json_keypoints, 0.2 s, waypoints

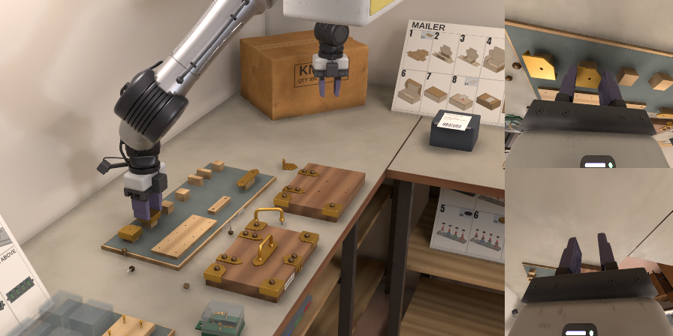R 197 -400 948, 0 0 -100, -86 -50 0, 30. L 357 279 853, 0 0 -100, 2 -100 0, 37. Base. Camera -539 1464 1648, 42 -80 -43, -89 -46 -1
{"right": {"points": [196.9, -400.1, 1067.6, 218.3, -387.1, 947.7, 175.3, -412.2, 947.6]}, "left": {"points": [357.2, 279.4, 972.5, 357.8, 250.3, 852.6, 356.9, 307.6, 852.4]}, "base": [0.0, 0.0, 0.000]}

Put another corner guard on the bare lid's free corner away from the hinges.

{"right": {"points": [197.0, -400.3, 1067.4, 218.4, -387.3, 947.4, 175.4, -412.5, 947.4]}, "left": {"points": [352.0, 271.8, 989.5, 353.2, 247.7, 869.6, 351.2, 295.0, 869.4]}, "base": [0.0, 0.0, -0.001]}
